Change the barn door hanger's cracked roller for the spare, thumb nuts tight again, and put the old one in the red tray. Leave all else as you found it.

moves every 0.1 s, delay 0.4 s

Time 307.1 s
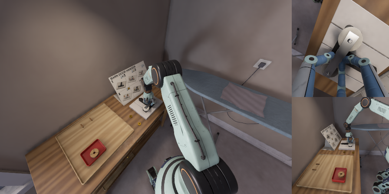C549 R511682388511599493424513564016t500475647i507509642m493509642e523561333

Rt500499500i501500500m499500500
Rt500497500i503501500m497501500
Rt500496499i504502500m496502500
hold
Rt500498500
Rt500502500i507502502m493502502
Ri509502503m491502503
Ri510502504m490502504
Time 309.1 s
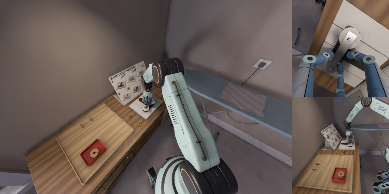C549 R511677388510599493424513564038t500472646i523513646m477513646e524557331

R490497481500488501500t500499500i502501500m498501500
R490500480500487502500t500499500
R490500479500487502500
R490500478500487502500
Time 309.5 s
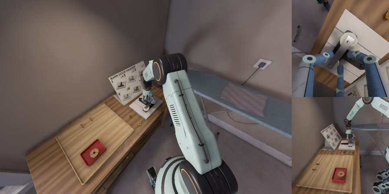C549 R510671385510599494419511558041t500471647i524514646m475514646e524551327

R489501478500487501500
R489501478500487501500
R490501477500486502500
R490501477500486502500
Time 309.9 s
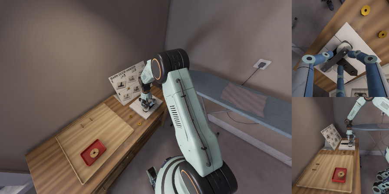C549 R506670376508600496410509542045t500470647i526515646m474515646e522545322

R489501477500486502500
R489501477500486502500
R489501477500486502500
R489501477499487502500
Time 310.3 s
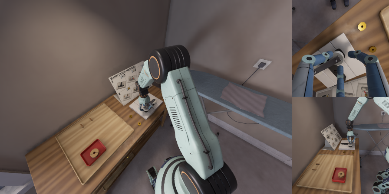C549 R501671366507600498403507523045t500470647i526515646m474515646e520541318

R489501478499487502500
R490502479500487502500
R491503479500487501500
R492507481500488501500
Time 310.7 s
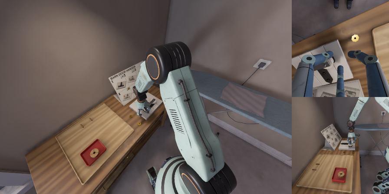C549 R496671356504600500400504502045t500470647i526515646m474515646e518537313

R493512485500488502500
R495517490500490502500
R497519495500492501500
R499519498
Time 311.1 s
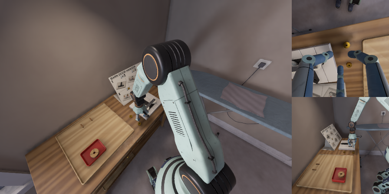C549 R492672347502600500402502482045t500470647i526515646m474515646e516535310

R500518500
R500517500
R500516500
R500514500
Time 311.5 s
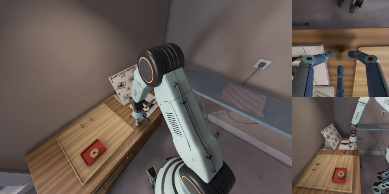C549 R489679342500600500406500467045t500470647i526515646m474515646e512538311

R500511501
R500507501
hold
hold
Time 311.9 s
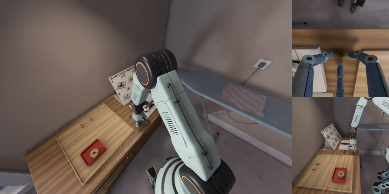C549 R489686342500600500406500467045t500470647i526515646m474515646e510544315

hold
R500501499
R500503499
R500504499
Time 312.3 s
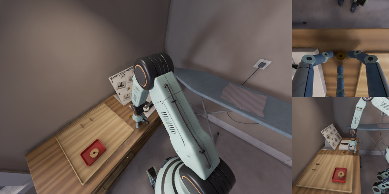C549 R489689343500600500406500467045t500470647i526515646m474515646e509546316

R500505499
R500505499499500500500
R500506499
R500506500
R500505500
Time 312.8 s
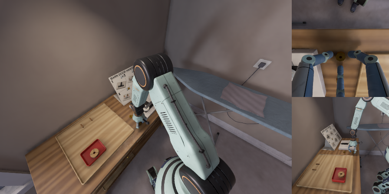C549 R489691342500600501406500467045t500470647i526515646m474515646e509547317

R500503500
hold
hold
Rt500502500i498499500m501499500
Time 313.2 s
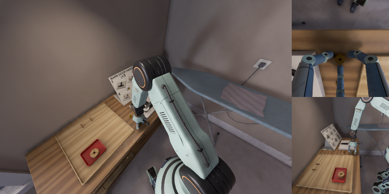C549 R489693342500600500406500467045t500470647i526515646m474515646e508549318

Rt500505500i496498500m504498500
hold
Rt500505500i496498500m504498500
Rt500505500i496497500m504498500
Rt500505500m504498500
Rt500505500i496497500m504498500
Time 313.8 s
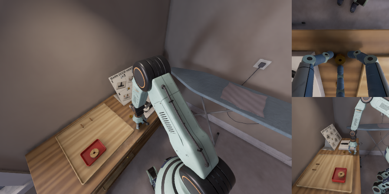C549 R489694342500600500406500467042t500472647i525515646m475515646e508550318

Rt500505500i496498500m504498500
Rt500501500i496498500m504497500
Rt500502499i498499499m502498499
Rt500507497i492495496m508495496
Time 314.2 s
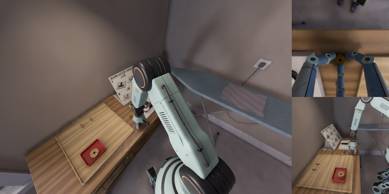C549 R489694342500600500406500467031t500478647i520512646m479512646e508550318

Rt500512495i486492493m513492493
Rt500514493i484491491m516491491
Rt500513494i485491492
hold
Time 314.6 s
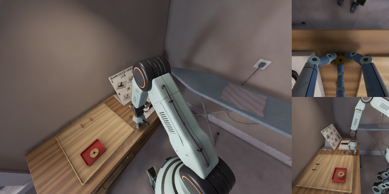C549 R489694342500600500406500467026t500480647i518511647m481511647e508550318

Rm515490492
hold
hold
R500495500
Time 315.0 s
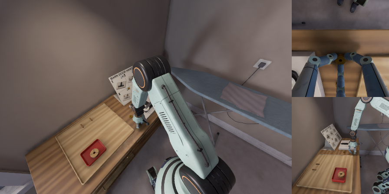C549 R489694342500600500406500467023t500482646i517510646m482511646e508550318

R500491500
R500488500
R500486500
R499484500
R499483500
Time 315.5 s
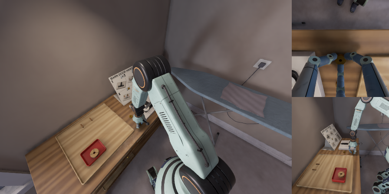C549 R489693342500600500406500467023t500482646i517510646m482511646e508549318

R500482500
R500481500
R501480501
R501480503
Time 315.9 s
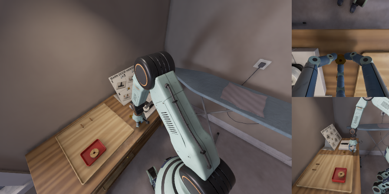C549 R489687342500600500406500467023t500482646i517510646m482511646e510544315

R503481507i486490492m514490492
R505483511
R506486515
R507489519
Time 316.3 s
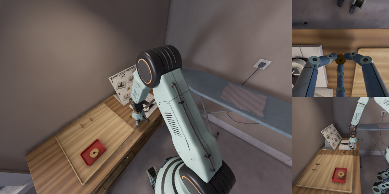C549 R489679342500600500406500467023t500482646i517510646m482511646e512538311

R508493520
R509496521501499500500
R509496521
R509496521
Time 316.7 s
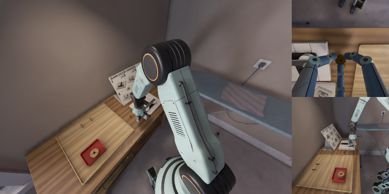C549 R491672346500600500406500467023t500482646i517510646m482511646e516535309

R509496520
R508496520
R508497520
R508497519
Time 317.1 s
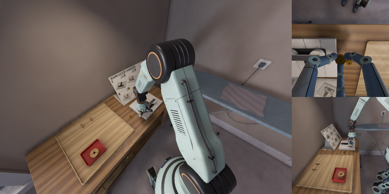C549 R495669355500600500406500466023t500482646i517510646m482511646e519535312

R508497518
R508497517
R507499516
R506500516
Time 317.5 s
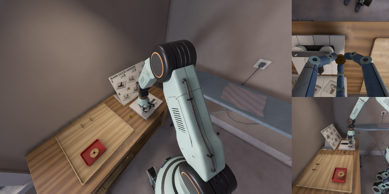C549 R498667364500600500406500466023t500482646i517510646m482511646e522537315

R506502514
R505504511
R503508506
R501509503
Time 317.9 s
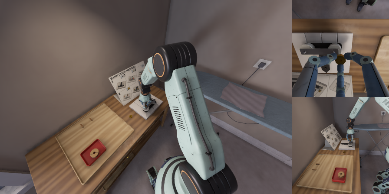C549 R502667372500600500406500466023t500482646i517510646m482511646e523539318

R500506500
hold
hold
Ri487489492
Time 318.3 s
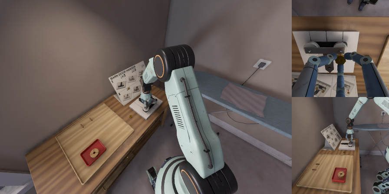C549 R504668376500600500406500466023t500482646i517510646m482511646e524542321

hold
R500502500
R500504500
R500505500
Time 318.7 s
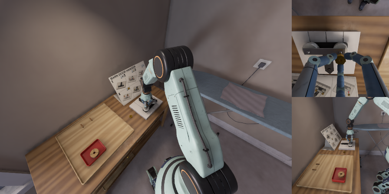C549 R504670376500600500406500466023t500482646i517510646m482511646e524543321

R500505500
R500506500
R500506501
R500506501
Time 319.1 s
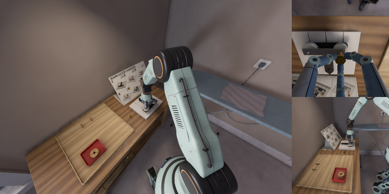C549 R504671376500600500406500466023t500481646i518509646m482511646e524544322

R500505500t500513494i486491492m513490493
R500504499
R500503499
R500502500
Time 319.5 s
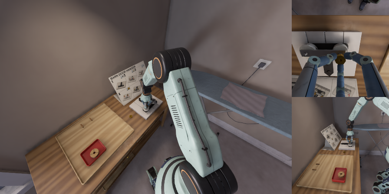C549 R504673377500600500406500466023t500481646i518509646m482511646e523545323

R500502500
R500502500
R500502500
R500500500
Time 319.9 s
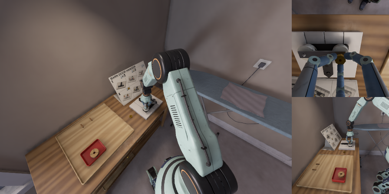C549 R504675376500600500406500466023t500482646i517509646m482510646e523546323

hold
hold
hold
hold
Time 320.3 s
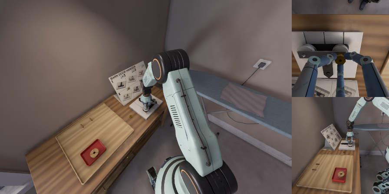C549 R504676377500600501406500466023t500482646i517509646m482510646e523547324

hold
R500500500
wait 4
R500501500
hold
R501501500
R501502500
hold
R500502500
hold
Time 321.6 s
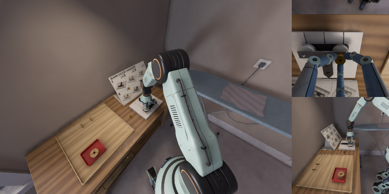C549 R504676376500600500406500466023t500481646i517509646m482510646e523547324

R500501500
hold
R500501501
hold
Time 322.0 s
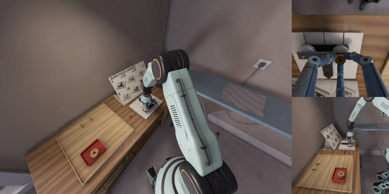C549 R504676376500600500406500466023t500482646i517509646m482510646e523547324

R500500500
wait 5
R500500501500501500500
R500500501500508500500
R500501501500517500500
R500501500500530500500
R500501500500540500500
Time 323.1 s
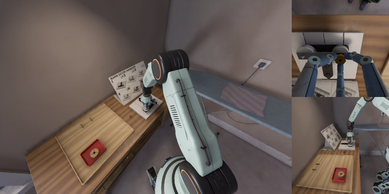C549 R504677376500600500406500466023t500482646i517509646m482510646e523547324

R500501501500545500500
R500501501500547500500
R500501500500546500500t500514493i486491493m512488493
R500501500500547500500
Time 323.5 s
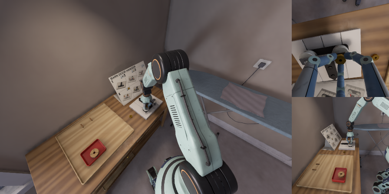C549 R504677376500600501400500491024t500482646i518509646m483511646e523547324

R500501500500547501500
R500501501500547501500
R501501501500547500500
R501501500500547500500
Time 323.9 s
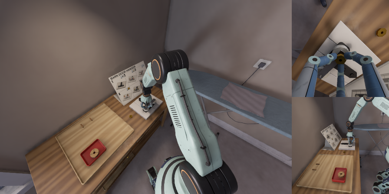C549 R504677376501600500417500556023t500482646i518509646m483511646e523547324

R500501500500546500500
R500501500500546500500
R501501500500546500500
R501501500500547500500
